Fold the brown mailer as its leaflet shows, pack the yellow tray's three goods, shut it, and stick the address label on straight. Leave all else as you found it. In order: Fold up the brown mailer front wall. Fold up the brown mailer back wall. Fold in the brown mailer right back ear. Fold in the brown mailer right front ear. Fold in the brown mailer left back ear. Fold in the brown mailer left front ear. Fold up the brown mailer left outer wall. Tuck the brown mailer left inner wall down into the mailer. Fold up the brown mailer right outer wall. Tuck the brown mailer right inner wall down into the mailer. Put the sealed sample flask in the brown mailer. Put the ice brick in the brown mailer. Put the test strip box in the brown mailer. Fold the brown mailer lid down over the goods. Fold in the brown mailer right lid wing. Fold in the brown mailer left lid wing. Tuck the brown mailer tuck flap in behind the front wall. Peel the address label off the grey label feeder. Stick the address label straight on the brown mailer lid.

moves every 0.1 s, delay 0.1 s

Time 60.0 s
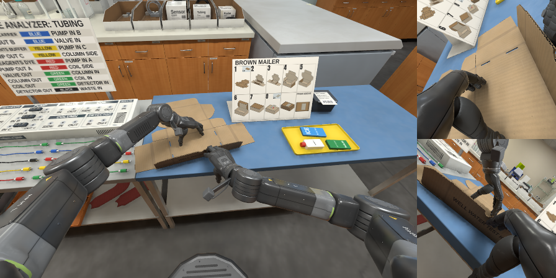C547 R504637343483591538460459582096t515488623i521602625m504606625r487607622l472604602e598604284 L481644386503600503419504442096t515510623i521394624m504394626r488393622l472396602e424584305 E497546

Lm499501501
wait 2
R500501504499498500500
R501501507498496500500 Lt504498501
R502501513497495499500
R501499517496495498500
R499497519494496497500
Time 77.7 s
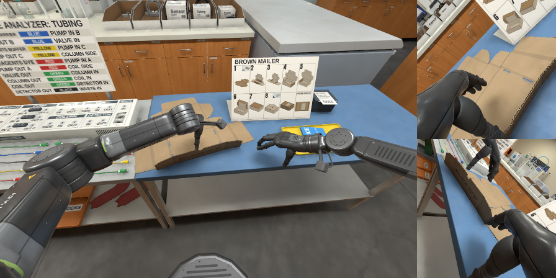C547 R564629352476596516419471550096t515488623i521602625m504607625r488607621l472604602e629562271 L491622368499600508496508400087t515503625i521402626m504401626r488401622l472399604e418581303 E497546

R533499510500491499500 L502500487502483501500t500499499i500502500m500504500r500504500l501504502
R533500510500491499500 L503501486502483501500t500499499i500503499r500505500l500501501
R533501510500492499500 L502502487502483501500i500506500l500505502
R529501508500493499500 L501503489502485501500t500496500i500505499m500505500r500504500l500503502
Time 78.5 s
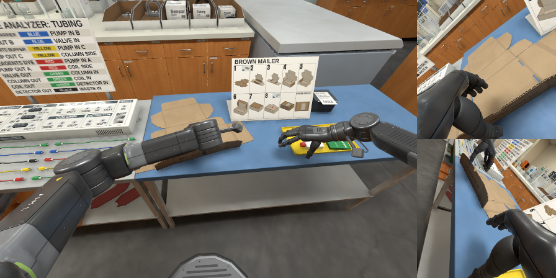C547 R585630358474596510410472534096t515488623i521602625m504607625r488607621l472604602e626566275 L492624360493599512532513406073t515495625i521405626m504408625r488408622l472406608e427586304 E497546

Li500499499
Lt500497500i500501500m500502500
L499499499t500485500i500507501m500504500
Lt500501500i500502500m500499500
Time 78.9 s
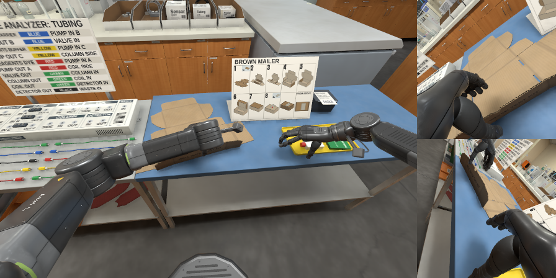C547 R586630358474596510410472534096t515488623i521602625m504607625r488607621l472604602e626566275 L492624360493599511533513406070t515494625i521408626m504410625r488409622l472408608e428586304 E497546

R499498498 Lm500498500
hold
hold
hold
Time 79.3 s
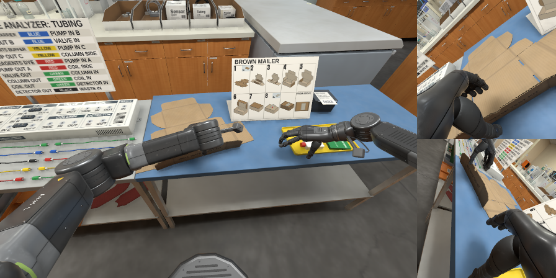C547 R586630358474596510410472534096t515488623i521602625m504607625r488607621l472604602e627565275 L492624360493599511533513406072t515497625i521409626m504409625r488409622l472408608e428586304 E497546

hold
Rt509505502i501506498m500501500
Rt538527501i502514494m500510498r499504499l500501500
Rt558558486i504529483m500523495r498514494l497504497
Rt549583466i505535475m500534487r497526486l493511491
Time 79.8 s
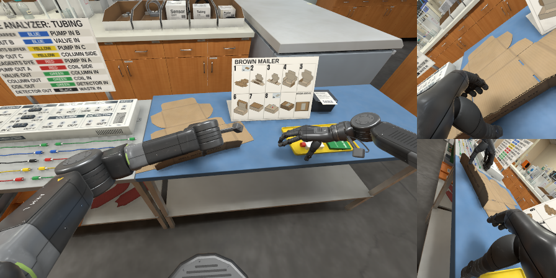C547 R586630358474596510410473534090t552512624i523615620m504618624r487612620l472604602e627565275 L492624360493599511533513406073t515497625i521409626m504409625r488409622l472408608e428586304 E497546

Rt509588453i504527479m500534480r496529481l490517485
Rt482563463i502513488r497519487l491514487
Ri501503496m501511489r498510491
Rt487510495i500501498m501504495r499506494l497504495
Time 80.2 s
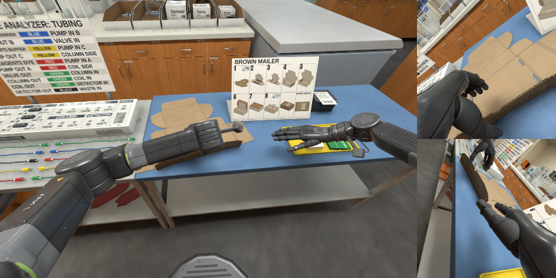C547 R586630358474596510410472534031t561600576i526641600m504651604r483641602l462618591e627565275 L492624360493599511533513406073t515497625i521409626m504409625r488409622l472408608e428586304 E497546

Rt495503499i500503496
Rm500501499l499504496 L499499498
Rl499505494 L500499497e500497502 B502500500
Rl499504495 L500499495 B504501500
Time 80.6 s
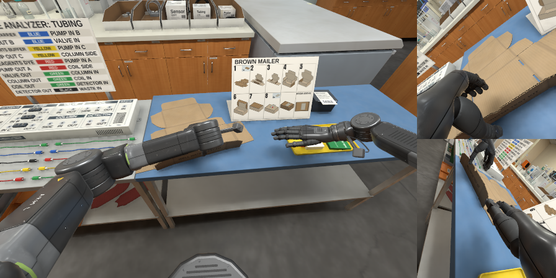C547 R586630358474596510410472534031t556603575i526643597m505653602r482645598l461620588e627566275 L492624360493599511533513406073t515497625i521409626m504409625r488409622l472408608e427586304 E497546

Rt499501499 L501499494 B506502500
L501500491 B508502500
L502499489 B510502500
L503499488 B512502500
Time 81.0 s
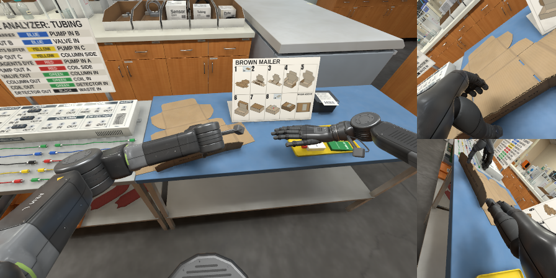C547 R586629358475596510410473534030t555604575i526643597m505653602r482645598l461621588e627565275 L492623357493599511533513406073t515497625i521409626m504409625r488409622l472408608e428586304 E497546

L503499487 B513503500
L503500485 B513503500
L503499484 B514503500
L504498482 B516503500
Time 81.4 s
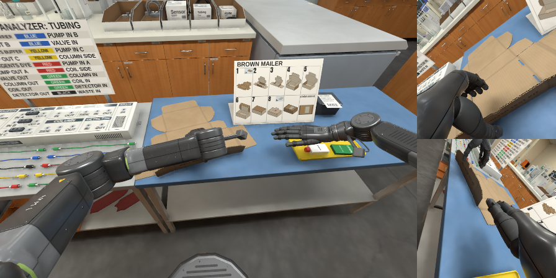C547 R585630358474596510410472534030t555604574i526643597m505653602r482645598l461621588e627565274 L494624352493599511533513406073t515497625i521409626m504409625r488409622l472408608e428587302 E497546

L504499483 B516504500
L504500483 B517504500
L503500483 B516504501
L504499482e505501500 B516504501
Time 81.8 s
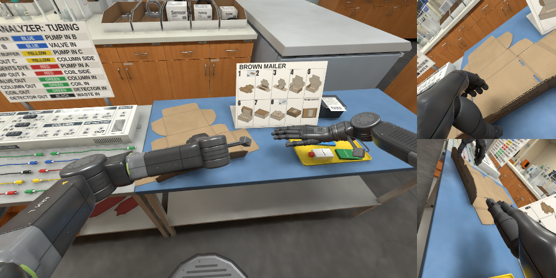C547 R586629358474596510410473534030t555604574i526644597m505653602r482645598l461621588e627565275 L496624345493599511533513406073t515497625i521409626m504409625r488409622l472408608e429590302 E497546

L504499482 B515503500
L504498483 B515503500
L504499484 B515503500
L503499486 B513503500
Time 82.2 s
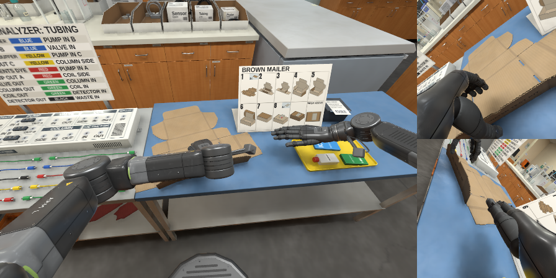C547 R586630358474596510410472534030t555604574i526644597m505653602r482645598l461621588e626565275 L498624339493599511533513406073t515497625i521409626m504409625r488409622l472408608e430591302 E497546

L502499487 B512503500
L502499489e504500501 B510502500
L502499490e503494504 B509502500
L501499492e502490506 B506501500
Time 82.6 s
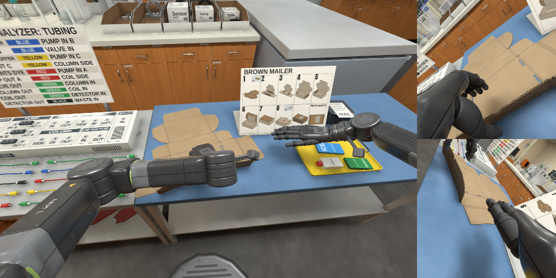C547 R586629358475596510410473534030t555604574i526644597m505653602r482645598l461621588e627565275 L499624335493599511533513406073t515497625i521409626m504409625r488409622l472408608e432592301 E497546

L501498494e501490505 B505501500
L500499496e501494503
hold
hold
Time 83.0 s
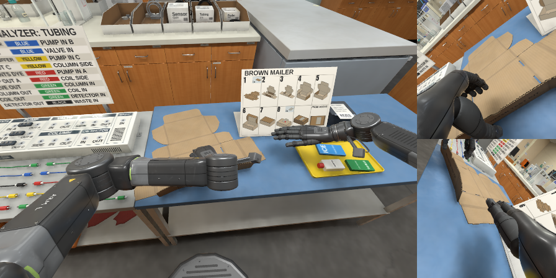C547 R586630358474596510410473534030t555604574i526644597m505653602r482645598l461621588e627565275 L499624333493599511533513406073t515497625i521409626m504409625r488409622l472408608e432588303 E497546

L499498499
R499498499
hold
hold
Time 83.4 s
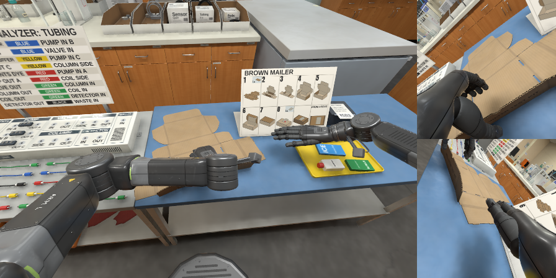C547 R585630358474596510410472534030t555604574i526644597m505653602r482645598l461621588e627565275 L499624333493599511533513406073t515497625i521409626m504409625r488409622l472408608e432588304 E497546

hold
L499504499501501500500t500501500m500501500r500501500l500501501
L499509499t500497500i500504500m500505500r500505500l500504502
L499515499502502499500l500506501
L499518499503502499500t500495500i500506500m500505500r500505500l500506501
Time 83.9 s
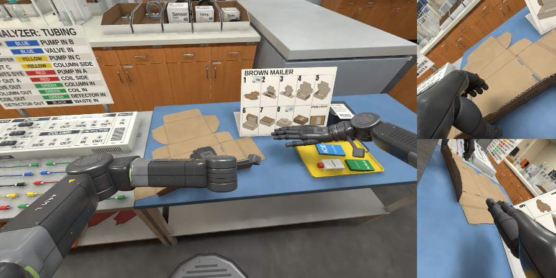C547 R585630358474596510410472534030t555604574i526644597m505653602r482645598l461621588e627565275 L499626333493599512532514406069t515496625i521411626m504412625r488411622l472410609e431590303 E497546

L498518499503502499500t500492500m500505500r500505500l500504500
L498515499502502500500t500490500i500506500m500505500r500505500l500504500
L499511498t500491500m500505500r500505500l500504500
L500507498t500492500i500506500m500505500r500505500l500504500
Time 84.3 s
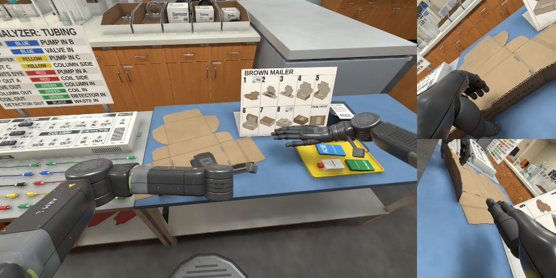C547 R585630358474596510410472534030t555604574i526644597m505653602r482645598l461621588e627565275 L499633333494599515529516406054t515487625i521417626m504418625r488418622l472417609e429592301 E497546

L500505499t500497500i500505500m500505500r500505500l500504500
L499503499t500497500i500505500m500505500r500505500l500504500
Lt500498499i500502499m500501499r500504500l500504500
L499500499t500489498i500506499m500503499l500502500
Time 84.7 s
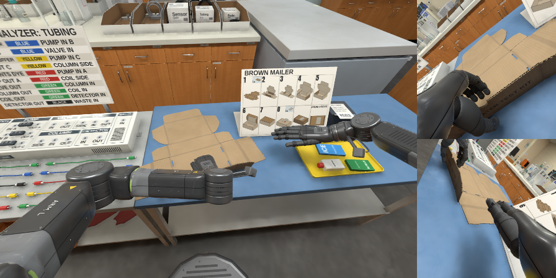C547 R586630358474596510410472534030t555604574i526644597m505653602r482645598l461621588e627565275 L499635333494599515529516406044t515482625i521423626m504423625r488423622l472421609e429593300 E497546

Lt500498500i500502500m500501500
Lt500493499i500505500m500503500
Lt500505501i500499501m500501501
Lt500497500i500504500m500504500r500505500l500504500
Li500505500m500505500
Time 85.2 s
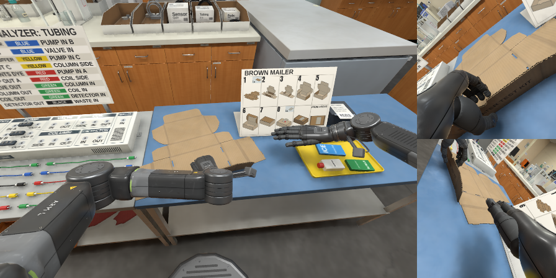C547 R585630358474596510410472534030t555604574i526644597m505653602r482645598l461621588e627565275 L499635333494599515529516406034t515476624i521427626m504426625r488425622l472423609e429593300 E497546

Lm500505500r500505500l500505500
Lt500497500i500505500m500505500r500505500l500505500
Lt500497500i500505500m500505500r500505500l500505500
Li500505500m500505500r500505500l500505500
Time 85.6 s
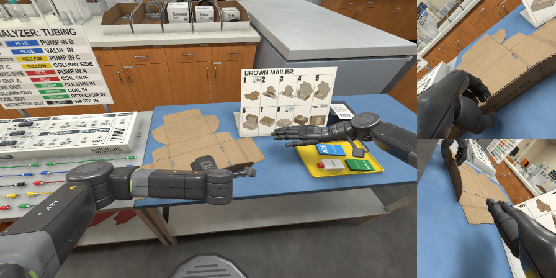C547 R585630358474596510410472534030t555604574i526644597m505653602r482645598l461621588e627565275 L499635333494599515529516406024t515473624i521434625m504433625r488432622l472430609e429593300 E497546

Lt499497500i500505500m500505500r499505500l500506500
Lt499496500i500505500m500505500r499505500l500506500
Li500505500m500505500r500505500l501506500
Lt500496500i500505500m500505500r500505500l501506500
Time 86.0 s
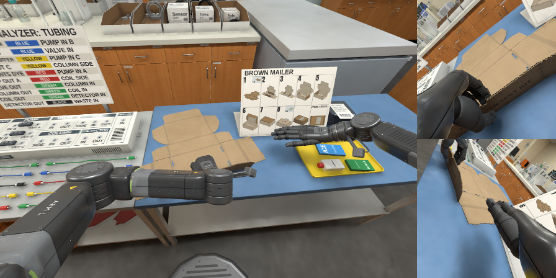C547 R585630358474596510410472534030t555604574i526644597m505653602r482645598l461621588e627565275 L499635333494599515529516406016t515470624i521439625m504438625r487438622l472436609e429593300 E497546

Lt500496500i500505500m500505500r500505500l500506500
Lt500496500i500505500m500505500r500505500l500506500
Lt500496500i500506500m500505500r500505500l500506500
Lt500496500m500505500r500505500
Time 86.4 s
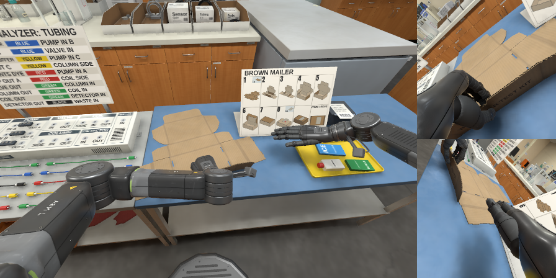C547 R585630358474596510410472534030t555604574i526644597m505653602r482645598l461621588e627565275 L499635333494599515529516406005t515465624i521445626m504444625r487444622l472443610e429593300 E497546

Lt500495500
Lt501495498i500504498m500501499r500506500l500504500
Lt502487495i500508497m500502498
Lt502479491i499513495m500505497
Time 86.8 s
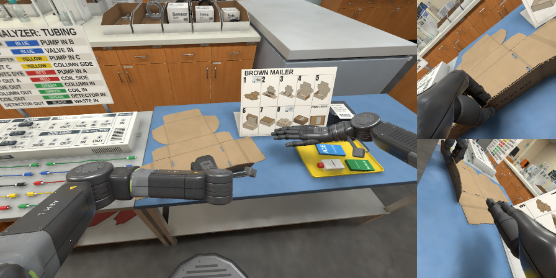C547 R585630358474596510410472534030t555604574i526644597m505653602r482645598l461621588e627565275 L499635333494599515529516406000t515463625i521448626m504448626r487449622l472448610e429593300 E497546

Lt502477490i499513494r501505498
Lm500505498
hold
Li497513495
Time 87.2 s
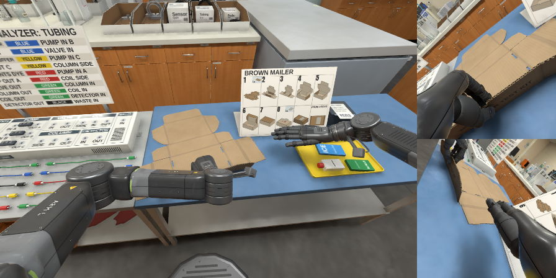C547 R585630358474596510410472534030t555604574i526644597m505653602r482645598l461621588e627565275 L499635333494599515529516406000t515462624i523449625m504449625r487451622l472451610e429593300 E497546

Lt502478491m501504498r501505498
hold
L501498496
L502498493
